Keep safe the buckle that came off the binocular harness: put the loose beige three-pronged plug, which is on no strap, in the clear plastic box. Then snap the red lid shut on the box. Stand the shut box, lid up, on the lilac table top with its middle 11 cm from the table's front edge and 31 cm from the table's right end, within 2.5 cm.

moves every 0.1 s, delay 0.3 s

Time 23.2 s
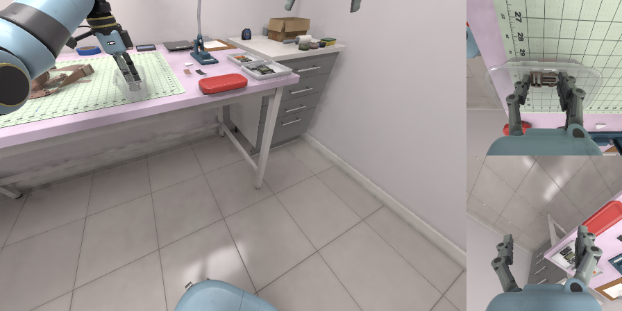C546 R549506359498600497406500533104e553459282 L420553380504600504457498590051e414518302

L500500499
L500502499
L500503499
L500503500
L500502500
L500502500
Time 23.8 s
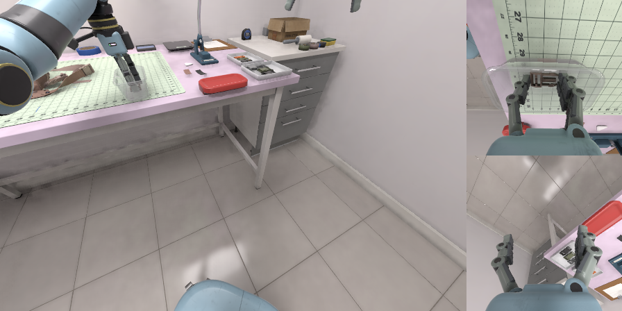C546 R549506359498600497406500533104e553459282 L421554380504600504457498590051e415518302

L500503499
L500504499
L500503500
L500499500
hold
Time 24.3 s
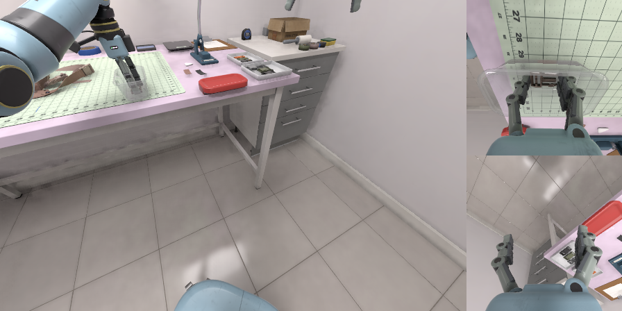C546 R549506359498600497406500533104e553459282 L421555380504600504457498590051e415519301

hold
hold
hold
hold
L500500499500500500514
L500500499500500500507
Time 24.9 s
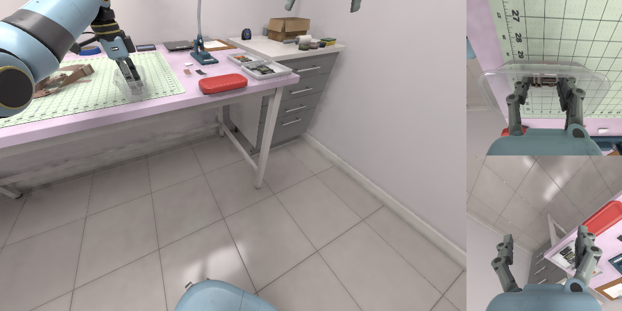C546 R549506359498600497406500533104e553459282 L421555381504600504457498590051e415518302

hold
L500499500
L500499500500500500504
hold
hold
L500498499
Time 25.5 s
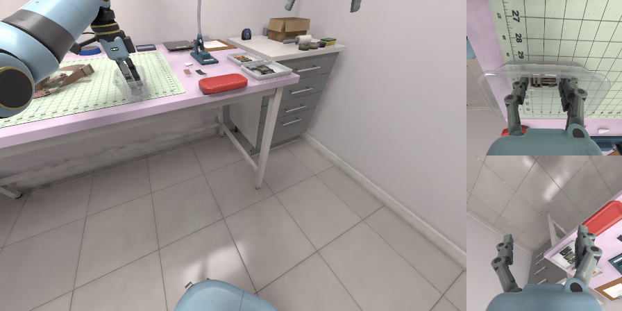C546 R549506359498600497406500533104e553459282 L421556380504600504457498590059e415519301

L500495499
L499490499
L499485500
L500479500501500499500
L501475499501500497500
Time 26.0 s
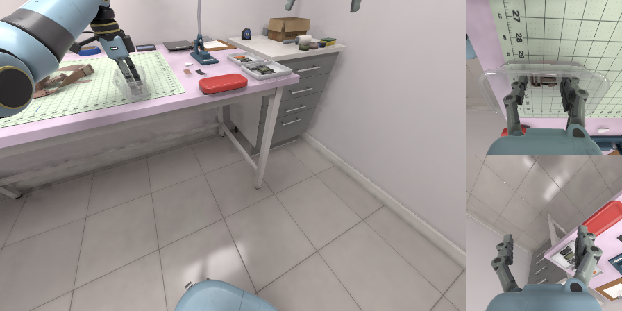C546 R549506359498600497406500533104e553459282 L421554380504600503457498590063e415518302

L501471499501500495500
L500471499502500494500
L500479500
L500491500500500498500
L500498500
